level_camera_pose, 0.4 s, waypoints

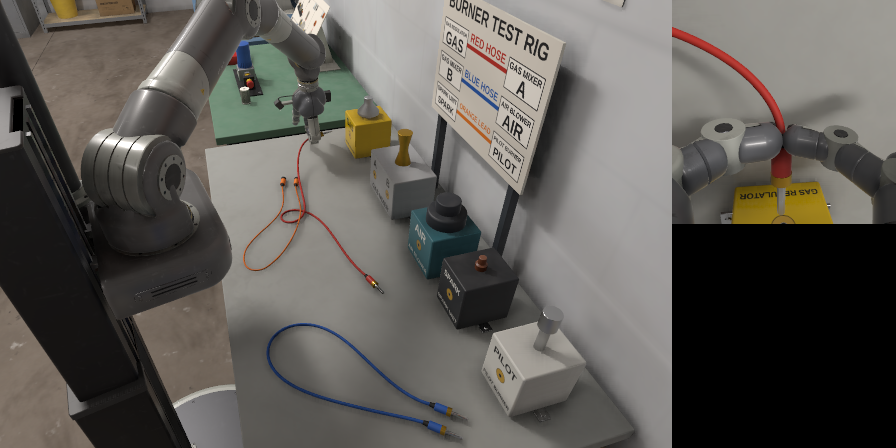R -90 727 1307, -1 99 13, -26 -13 96, 0, tips 0 -14 158, 30 102 174, 0 9 161, -30 94 177. Base. Camera 804, -1 64 77, 100 2 0
R478682577499599513474487596000t500500500i500500500m500500500r500500500 B500500500

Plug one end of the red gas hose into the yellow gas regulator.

R488689581499599514468486594000t500519487i500506496m500471477
